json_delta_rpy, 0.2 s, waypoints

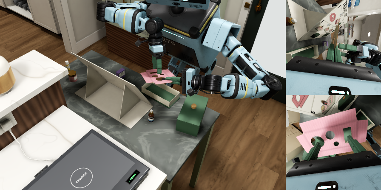R 418 96 224, 24 30 -92, -57 -72 -39, 88. L 451 190 225, 29 -93 -23, -24 -30 92, 1. Base. Camera 1226 692 1022, -54 -46 -70, -65 76 0

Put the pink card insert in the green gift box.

{"right": {"position": {"x": 3.3, "y": 5.4, "z": -15.0}}, "left": {"position": {"x": 0.1, "y": 0.0, "z": 0.0}, "grip": 0.03}, "base": {"forward": 0.0, "left": -0.1, "turn_left": 0.0}}
